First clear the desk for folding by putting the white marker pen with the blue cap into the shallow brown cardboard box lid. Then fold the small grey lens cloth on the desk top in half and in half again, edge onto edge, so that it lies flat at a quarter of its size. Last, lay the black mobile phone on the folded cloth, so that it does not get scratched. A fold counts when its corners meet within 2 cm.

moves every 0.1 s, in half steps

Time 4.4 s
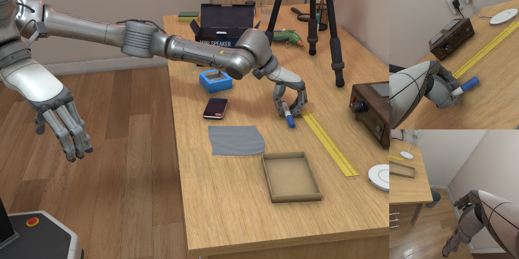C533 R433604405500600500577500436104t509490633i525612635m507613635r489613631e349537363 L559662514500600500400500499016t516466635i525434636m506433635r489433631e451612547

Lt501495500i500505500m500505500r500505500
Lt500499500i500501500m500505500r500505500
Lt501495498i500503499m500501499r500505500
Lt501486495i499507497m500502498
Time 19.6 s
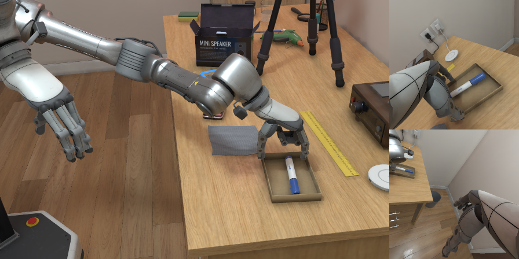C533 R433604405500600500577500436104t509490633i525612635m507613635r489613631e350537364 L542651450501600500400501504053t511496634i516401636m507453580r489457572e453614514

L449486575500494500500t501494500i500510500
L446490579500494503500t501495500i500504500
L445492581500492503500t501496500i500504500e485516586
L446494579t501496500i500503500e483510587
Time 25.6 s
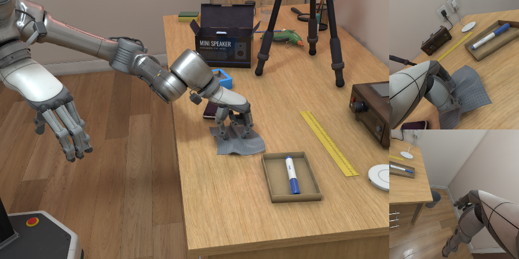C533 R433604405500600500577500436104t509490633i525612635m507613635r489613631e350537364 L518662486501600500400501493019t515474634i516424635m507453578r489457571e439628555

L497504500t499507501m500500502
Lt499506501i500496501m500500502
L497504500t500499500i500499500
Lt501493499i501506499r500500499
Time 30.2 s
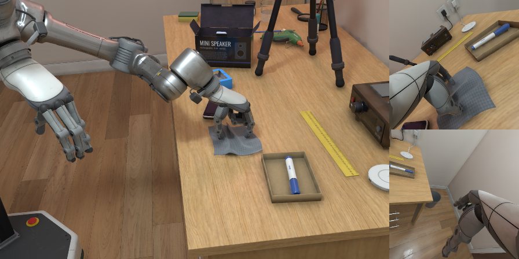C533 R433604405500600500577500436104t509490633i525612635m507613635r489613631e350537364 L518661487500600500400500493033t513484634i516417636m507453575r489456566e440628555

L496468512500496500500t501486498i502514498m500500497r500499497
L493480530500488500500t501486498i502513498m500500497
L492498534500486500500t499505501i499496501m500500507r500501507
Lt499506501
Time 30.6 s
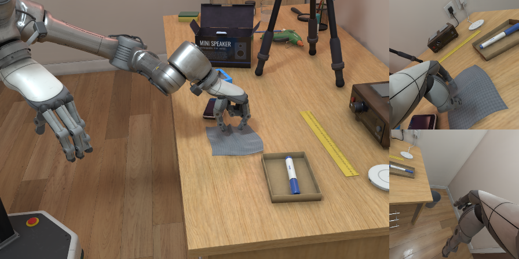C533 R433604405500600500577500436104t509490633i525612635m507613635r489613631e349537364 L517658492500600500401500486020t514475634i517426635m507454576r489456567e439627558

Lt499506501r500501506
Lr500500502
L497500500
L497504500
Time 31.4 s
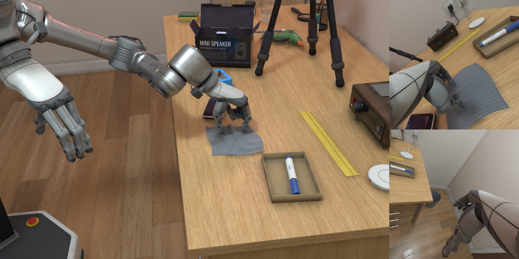C533 R433604405500600500577500436104t509490633i525612635m507613635r489613631e349537364 L517660492500600500401500486025t514478634i516420636m507453580r489456571e438628558

hold
hold
hold
L498500499t500503500i500496500
Lt499504500
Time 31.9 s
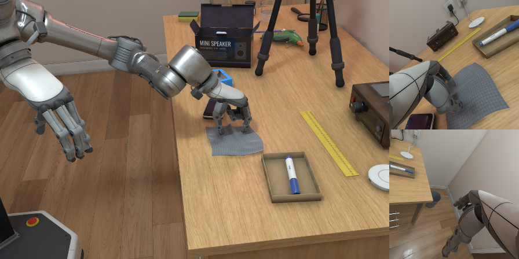C533 R433604405500600500577500436104t509490633i525612635m507613635r489613631e349537364 L517661492500600500401500486028t514479634i516419636m507453580r489456571e438628558

L497500500
L497500500
L497502500
Lt500499500
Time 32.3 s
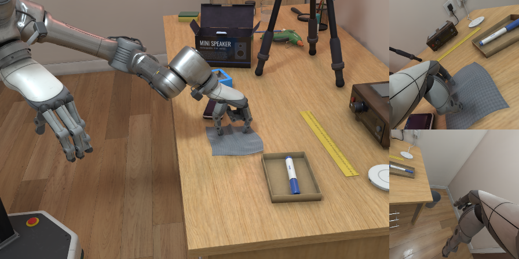C533 R433604405500600500577500436104t509490633i525612635m507613635r489613631e349537364 L517662492500600500401500486031t513482634i516417636m507453580r489456571e438629558

L497500500t500503500i500497500
L498500499t499504500i500496500
L498502499
Li500497500
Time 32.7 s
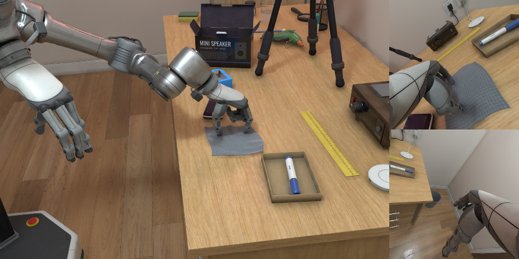C533 R433604405500600500577500436104t509490633i525612635m507613635r489613631e349537364 L517662492501600500401501486036t513486634i516413636m507453580r489457571e438629558

L497502500
L497504500
Lt499504500i500495500
Lt499506500i500493500
Li500492500
Lt499507500
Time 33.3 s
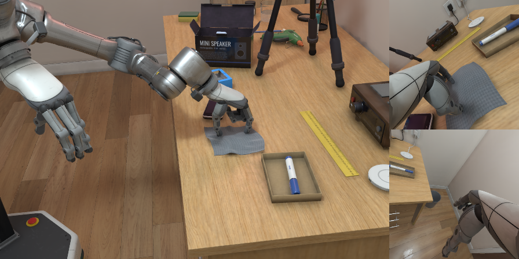C533 R433604405500600500577500436104t509490633i525612635m507613635r489613631e350537364 L517662492501600500401501486038t513486634i516411636m507453580r489457571e438629558

L497506500t499508500i500492499
hold
Lt499509500i500492499
L496504499t499507500i500499500
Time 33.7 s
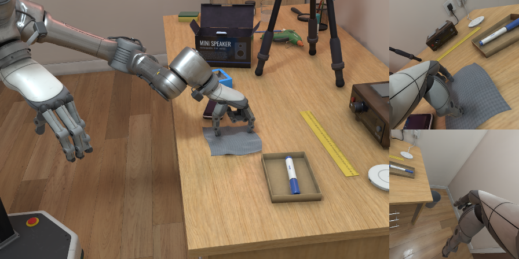C533 R433604405500600500577500436104t509490633i525612635m507613635r489613631e350537364 L517662492500600500401500486047t512491634i516404635m507453580r489457571e438629558

Lt499509500i500500501
Li500501501
L496506502t499509499i500497501
Lt498510499i500493500
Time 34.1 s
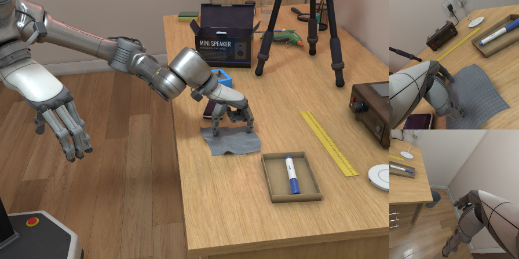C533 R433604405500600500577500436104t509490633i525612635m507613635r489613631e350537364 L517662492501600500401501486050t511496634i516406636m507453580r489456571e438629558

Lt498510499i500492500
Lt499508499i500492499
L497506500t499500500i500499500
Lt501490501i501508500m500500498r500500498
Lt501483502i501514501m500500496r500500497
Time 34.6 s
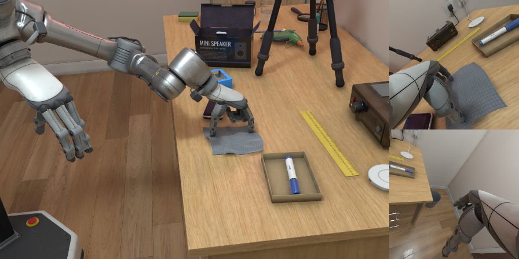C533 R433604405500600500577500436104t509490633i525612635m507613635r489613631e350537364 L517662492501600500401501486060t510503633i516400635m507453580r489456571e438629558

Lt501482501i501516501r500500497
Lt501486500i501511500m500500497r500500497
Lt500493499i500505499m500500497r500500497
Lt500493499i500506499m500500497r500500497
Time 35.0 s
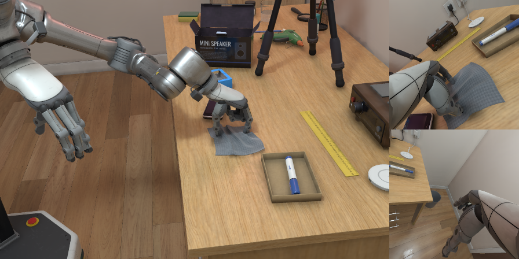C533 R433604405500600500577500436104t509490633i525612635m507613635r489613631e350537364 L517662492501600500401501486039t512488634i517413635m507453575r489456566e438629558

Lt500494499m500500497r500500497
Lt500495500i500504500m500500497r500499497
Lt500497500m500500499r500499499
Lm500500501r500499501
L497506500i500501500m500500502r500500502
L497498500t499502500i500498500m500500503r500500503
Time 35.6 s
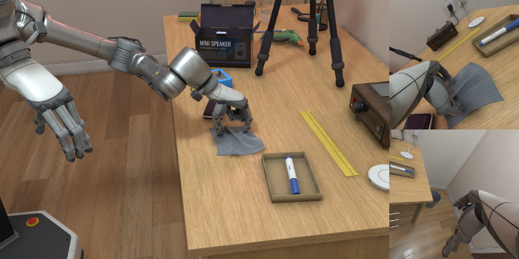C533 R433604405500600500577500436104t509490633i525612635m507613635r489613631e350537364 L517662492501600500401501486034t513484634i516416635m507453573r489455565e438629558

L497484500t500501500i500501500m500500507r500501507
L500470490500502500500t501497500i500504500r500501506
L501460478500504500500t501493500i500508500
L501466476t502490500i500510500
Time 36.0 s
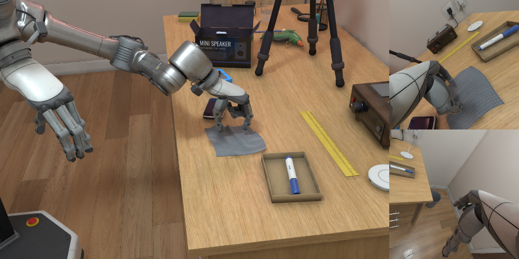C533 R433604405500600500577500436104t509490633i525612635m507613635r489613631e349537364 L518656489500600500401500488028t513481634i516421635m507453580r489457571e440627556

L500476477499504502500t502490500i500511500
L500488487t502491500i500504500
Lt501493500i500504500
Lt500499500i501505499r500500499
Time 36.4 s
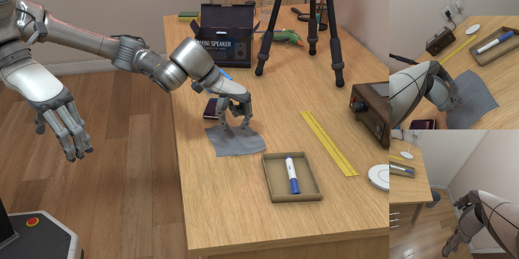C533 R433604405500600500577500436104t509490633i525612635m507613635r489613631e350537364 L518654487499600499401499489014t515470634i517428635m507453580r489457571e441626554

Lt500502500i499500500r499500500
Lt500499500i499501500r499500500
Lt500498500i499500500r500500501
Lt500492498i501507498m500500498r501500498
L496500499501498498500t500499500i500501500m500500501r501500500
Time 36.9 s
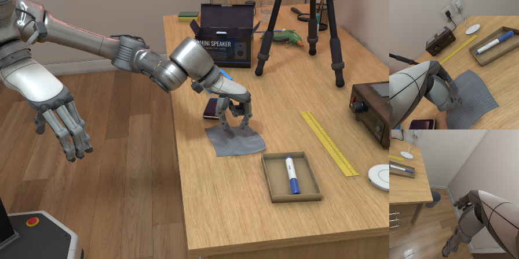C533 R433604405500600500577500436104t509490633i525612635m507613635r489613631e349537364 L518654487499600499401499489011t515469634i516431635m507453579r489457571e441626554

L496508499501494498500t500499500i500501500m500500501
L496516499500490500500t500496499i501504499m500500499r500500499
L496524499502488501500t500501501i500498501m500500501r500500501
L496524499501486498500t500499500i500501500m500500501r499500500
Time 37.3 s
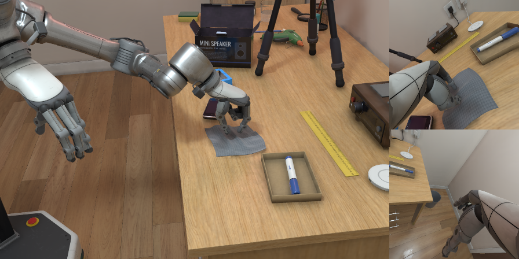C533 R433604405500600500577500436104t509490633i525612635m507613635r489613631e349537364 L517658487499600500402499483006t516466633i517434634m507453579r490457570e441629552

L497520498501488498500t499503501i499496501r500500501
L496514499501490498500
hold
hold
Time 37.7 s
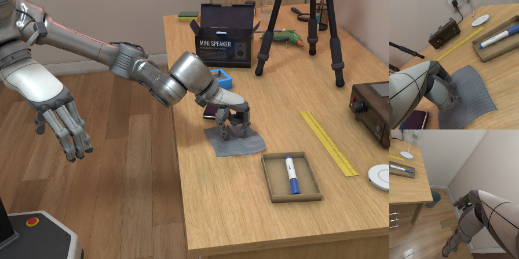C533 R433604405500600500577500436104t509490633i525612635m507613635r489613631e350537364 L517662487500600501403500475010t515468634i517431635m507453581r490457571e440631550

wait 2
L498500499
hold
L497500500
hold
L497502500
Lt500499500i500501500
Lt501493499i501506499m500500498r500500499
Lt501488497i502511497m500500496r500500497
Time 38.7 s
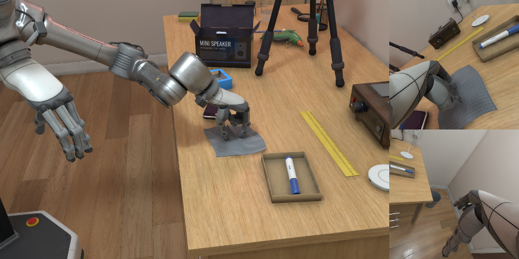C533 R433604405500600500577500436104t509490633i525612635m507613635r489613631e350537364 L517662487500600501403501476008t516467634i517432635m507453580r490457571e440631550

Lt501486496i502513496
L497502500t500490497m500500496r500500497
Lt499495499m500500497r500500497
L496500499t499495499i500504499m500500497r500500497
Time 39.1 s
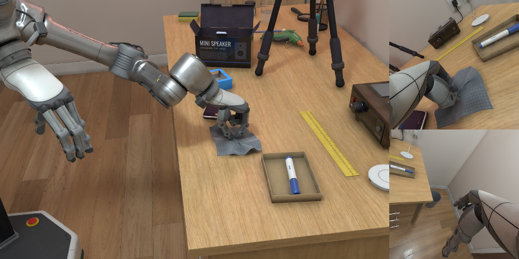C533 R433604405500600500577500436104t509490633i525612635m507613635r489613631e350537364 L517662487500600501403501476000t518457632i518442632m507453575r490456567e440631550

Lt499495499m500500497r500500497
L498502499t500495499m500500497r500499497
Lt500496499m500500497r500499497
Lt499498500i500502500m500500497r500499497
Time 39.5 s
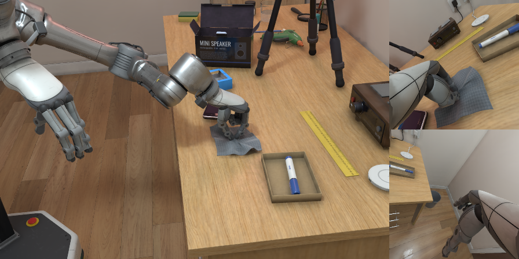C533 R433604405500600500577500436104t509490633i525612635m507613635r489613631e350537364 L517662487500600501403501476000t518456632i518442633m507453572r490456563e440631550

Lt499500500i500501500m500500497
L497504500t500495498i501506498m500499498r499499499
Lt500493498i501507498m500499498r499498499
Lt500493498i501507498
Lt500493498r500499499
Lt500492497i501508497
L497504500t500492497
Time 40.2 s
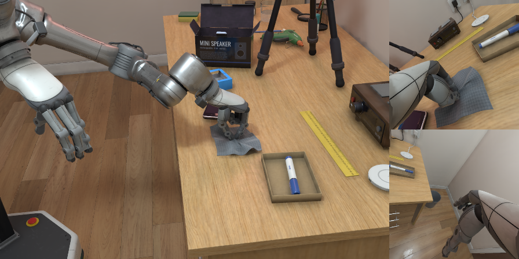C533 R433604405500600500577500436104t509490633i525612635m507613635r489613631e350537364 L517662487501600501403501476000t518457632i518442633m507452568r489453560e440631550

Lt500492497
Lt500492497
Lt500492497
Lt500492497
L497502500t500492497
L497496500t500492497
L500488500t500492497
L502480501t500492497
L502476501t500492497
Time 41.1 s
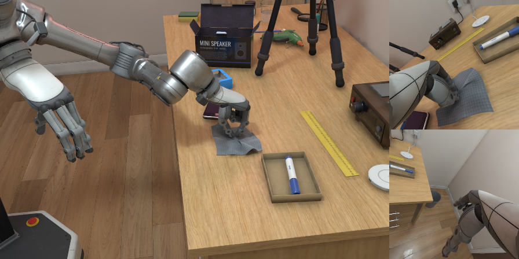C533 R433604405500600500577500436104t509490633i525612635m507613635r489613631e350537364 L518660487500600501403500476000t518457632i518442633m507452568r489453560e440630550

L500482500t500492497
L500490500t500492497
Lt500492497
Lt500492497
Lt500492497
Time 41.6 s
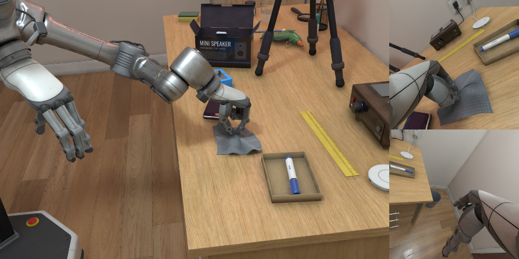C533 R433604405500600500577500436104t509490633i525612635m507613635r489613631e349537364 L518659487500600501403500476000t518457632i518442633m507452568r489453560e441630550

Lt500492497
L499494502501500496500t500492497
L500492500502500491500t500492497
L502488501504500485500t500492497
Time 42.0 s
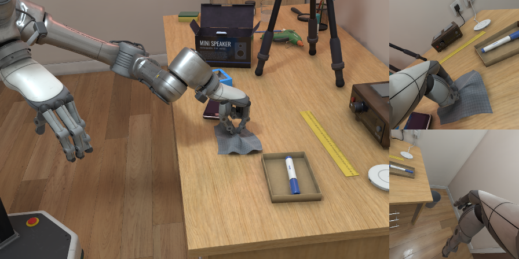C533 R433604405500600500577500436104t509490633i525612635m507613635r489613631e349537364 L519658487505600502403505476000t518457632i518442633m507452568r489453560e441630550

L504484501506500479500t500492497
L506484502505500476500t500492497
L506484502504500478500t500492497
L504488501503500482500t500492497
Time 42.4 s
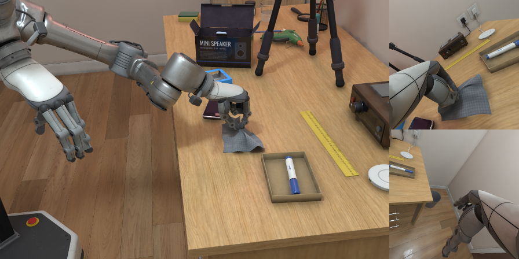C533 R433604405500600500577500436104t509490633i525612635m507613635r489613631e349537364 L521655487520598505405521476000t518457632i518442633m507452568r489453560e440630552

L503490500502500487500t500492497
L500494500503500492500t500492497
Lt500492497
Lt500492497
Lt500492497
Lt500492497
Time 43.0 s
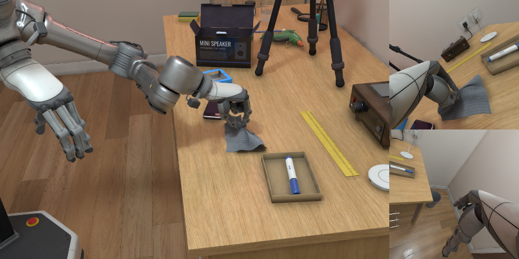C533 R433604405500600500577500436104t509490633i525612635m507613635r489613631e350537364 L522654488525597507406526476000t518456632i518442633m507452568r489453560e439631552

L496500499498500503500t500492497
L493504500496500509500t500492497
L488510499495500516500t500492497
L487514498496500522500t500492497
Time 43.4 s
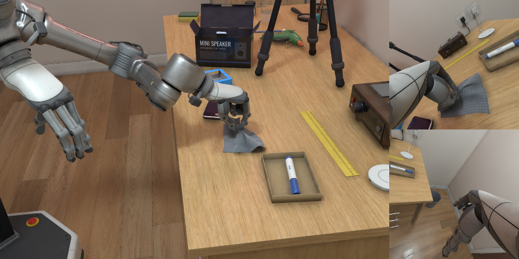C533 R433604405500600500577500436104t509490633i525612635m507613635r489613631e350537364 L521656487518598504405519476000t518456632i518442633m507452568r489453560e439631552

L487516498495500524500t500492497
L487514498494500521500t500492497
L487514498495500516500t500492497e504496495
L488516499497500510500t500492497
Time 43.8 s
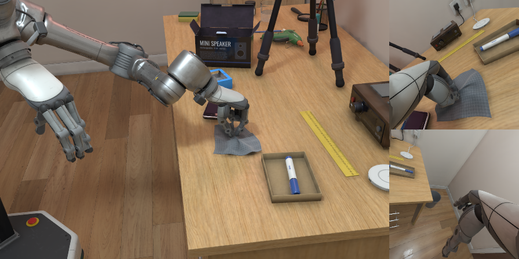C533 R433604405500600500577500436104t509490633i525612635m507613635r489613631e350537364 L517660486502600500403502476000t518456632i518442633m507452568r489453560e440631550

L491510498500500507500t500496498i501504498m500500501r500501501
Lt498506501i499494501m500501505r500502505
L497498500t497515502i498484502m500501510r500502508
Lt497518502i498482502m500501506r500500508
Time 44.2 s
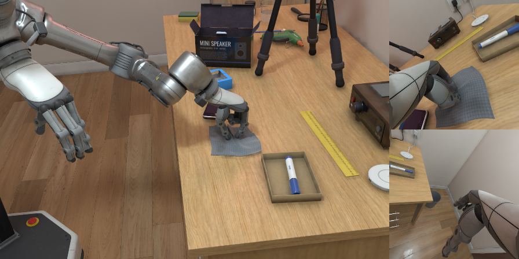C533 R433604405500600500577500436104t509490633i525612635m507613635r489613631e350537364 L517662486500600500403500476006t516465634i517433635m507453575r489456566e440631550

Lt498513501r500501506
Li500495500m499500502r500501504
hold
hold
Lm500500502
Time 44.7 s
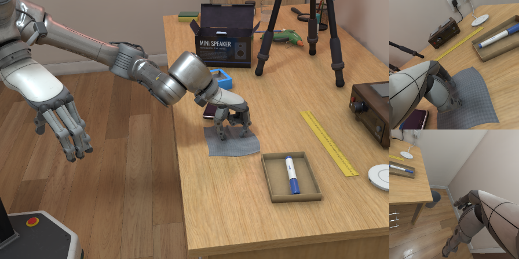C533 R433604405500600500577500436104t509490633i525612635m507613635r489613631e350537364 L517662487500600500403500476020t514475634i517424635m507453579r489456572e440631550

Lm500500502
Li500499500
Lt500496500i500503500r500500499
Lt501491499i501508499m500500497r500500497
Lt501488498i501512498
Lt500492498i500508498m500500496r500500497
